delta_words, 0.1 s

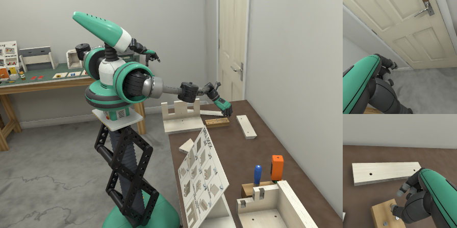R 290 897 1586, 14 98 13, 78 -2 -63, 9, tips 15 30 124, 15 63 125, 6 43 74, -10 40 66, -21 39 60. L -181 634 1941, 13 98 11, -75 17 -64, 71, tips 15 12 123, 15 -104 124, 7 -44 74, -10 -40 66, -21 -39 59. Base. Camera 971, -4 48 88, 100 8 0

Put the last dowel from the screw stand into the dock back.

R right 1 down 7 near 1 tipaway 0t500500500i500501500m500499500r500500500l500500500 L near 1 close 1t500500500i500498499m500500499r500500500l500500500 B500500500
